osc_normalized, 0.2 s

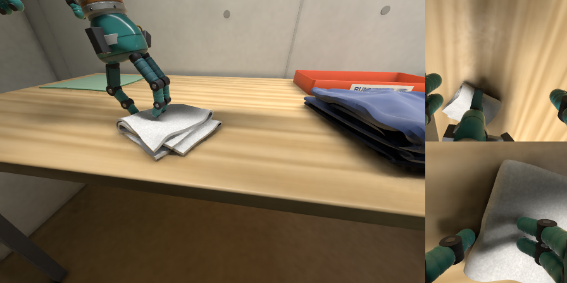R 516 -9 36, -7 -16 -98, -56 -81 17, 42, tips 0 -30 145, 12 29 146, -12 29 146. L 621 116 203, -5 -18 -98, 89 -44 4, 110, tips 0 64 146, 12 -63 147, -12 -63 147. Base. Head -20 32. Camera 182 -31 149, 80 -29 -53, -34 -94 0

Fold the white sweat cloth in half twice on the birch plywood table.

[0.002, 0.006, 0.006, 0.000, 0.000, 0.000, 0.24, 0.000, -0.026, 0.000, 0.000, 0.020, 0.000, 0.000, 0.020, -0.001, 0.000, 0.000, 0.000, 0.000, 0.000, 0.000, -0.76, 0.000, 0.000, 0.000, 0.000, 0.000, 0.000, 0.000, 0.000, 0.000, 0.000, 0.000, 0.000, 0.000, 0.000]
